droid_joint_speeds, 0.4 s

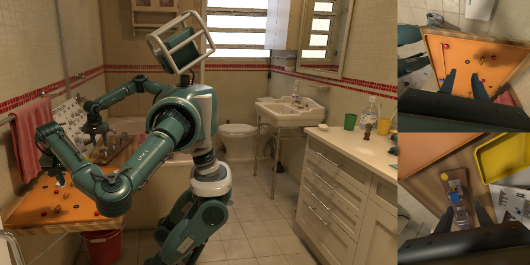R joints 103 38 -116 94 -89 84 -34, 489 -239 98, -1 -25 -97, 100 -2 0, 48. L joints 42 64 -32 115 93 -95 -44, 400 264 146, 2 -36 -93, 100 7 0, 36. Torso joints 355. Base. Camera -60 1086 590, 3 -95 -30, -100 -3 2

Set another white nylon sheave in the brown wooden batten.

[-0.20, -0.02, 0.27, -0.20, 0.33, -0.39, -0.34, 0.56, -0.01, 0.00, 0.00, 0.00, -0.01, 0.01, 0.00, 0.67, 0.003, 0.000, 0.000, 0.000]
